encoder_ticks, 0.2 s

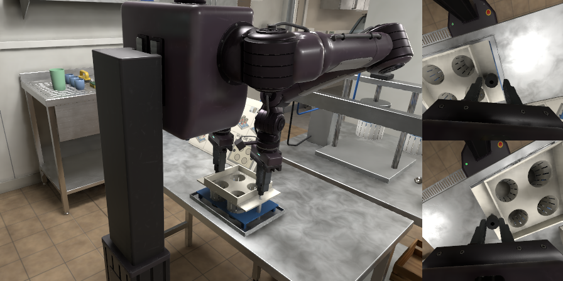R joints 96 19 -126 124 -58 -14 -150, 289 -73 992, 0 1 -100, 35 94 1, 26. L joints 80 39 -113 126 -70 -24 154, 289 129 979, 0 0 -100, 34 94 0, 45. Torso joints 909. Base. Camera -412 -619 1501, 61 69 -39, 76 -65 4
3136,2265,615,3462,1391,1888,339,26,2953,2490,757,3478,1256,1774,3803,45,909,0,0,2048

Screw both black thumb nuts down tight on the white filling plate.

3129,2264,610,3457,1396,1882,334,0,2953,2490,757,3478,1256,1774,3803,45,909,0,0,2048
